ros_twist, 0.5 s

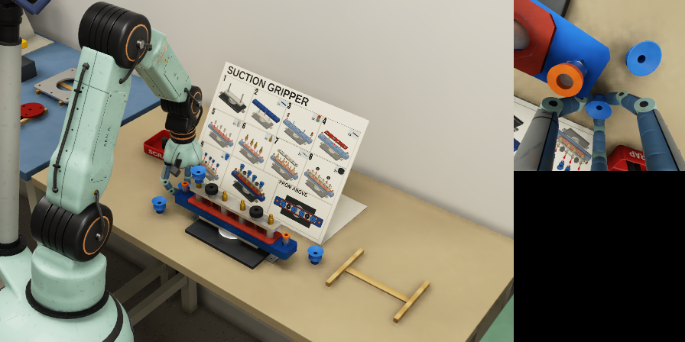R 311 162 872, -1 0 -100, -28 96 0, 21, tips 0 -19 146, 16 10 145, -16 9 145. Base. Camera -428 -1112 1966, 49 65 -58, 81 -59 2

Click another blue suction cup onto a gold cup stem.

twist: {linear: {x: 0.001, y: -0.003, z: 0.089}, angular: {x: 0.00, y: 0.00, z: 0.00}}
gripper: {position: 0.006}
thumb: {thumb_x: 0.000, thumb_y: 0.000, thumb_z: 0.000}
index: {index_x: 0.000, index_y: 0.000, index_z: 0.000}
middle: {middle_x: 0.000, middle_y: 0.000, middle_z: 0.000}
cmd_vel: {linear: {x: 0.000, y: 0.000}, angular: {z: 0.000}}
